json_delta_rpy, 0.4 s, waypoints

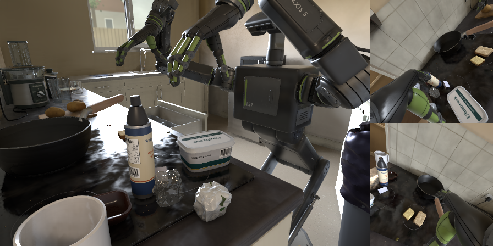R 517 -167 408, 3 21 -98, 100 -5 2, 96, tips 15 -32 111, 21 125 111, 4 126 112, -13 126 109, -30 122 87. L 554 161 393, 0 0 -100, -94 33 0, 96, tips 15 12 123, 21 -106 124, 4 -106 125, -13 -107 122, -28 -104 102. Camera 856 514 445, -56 -77 -31, -80 60 -2

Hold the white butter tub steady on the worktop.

{"right": {"position": {"x": -26.9, "y": 60.2, "z": -58.0}, "rotation": {"roll": 16.0, "pitch": -1.0, "yaw": -4.0}, "thumb": {"thumb_x": 0.0, "thumb_y": -0.4, "thumb_z": -0.2}, "index": {"index_x": 0.0, "index_y": 0.4, "index_z": -0.2}, "middle": {"middle_x": 0.0, "middle_y": -0.3, "middle_z": 0.3}, "ring": {"ring_x": -0.1, "ring_y": 0.0, "ring_z": 0.1}, "little": {"little_x": 0.1, "little_y": 0.4, "little_z": -0.3}}, "left": {"position": {"x": -11.4, "y": -6.6, "z": -23.1}, "rotation": {"roll": -0.4, "pitch": 0.1, "yaw": -24.6}}}
